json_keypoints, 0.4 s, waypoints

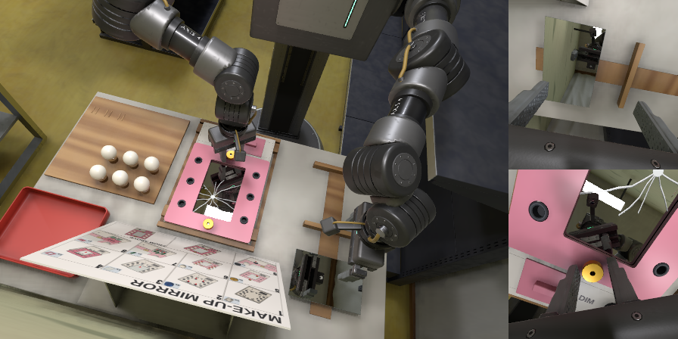R 474 -152 45, 0 0 -100, 59 -81 1, 36. L 698 146 146, 0 -1 -100, -100 9 0, 110. Base. Camera 899 -81 767, -48 0 -88, -18 98 10
{"right": {"points": [473.2, -151.8, 165.0, 457.3, -129.9, 44.8, 490.0, -174.8, 45.1]}, "left": {"points": [697.8, 147.1, 265.9, 633.1, 152.1, 145.8, 762.6, 140.7, 145.9]}, "base": [0.0, 0.0, 0.000]}

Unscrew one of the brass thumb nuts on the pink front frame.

{"right": {"points": [472.7, -151.5, 165.0, 466.1, -125.0, 44.9, 479.9, -178.9, 45.1]}, "left": {"points": [697.6, 147.4, 266.2, 633.0, 152.3, 146.1, 762.5, 140.9, 146.3]}}
